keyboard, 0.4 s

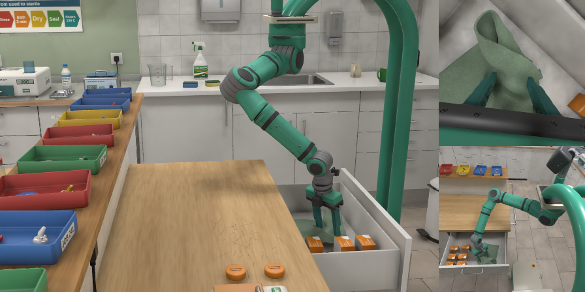R 381 816 1616, 18 97 14, 61 0 -79, 70. Camera 1507, 0 29 96, 100 1 0

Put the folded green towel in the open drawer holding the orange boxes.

> a3 r15 w2 k1 e2 j1 z9
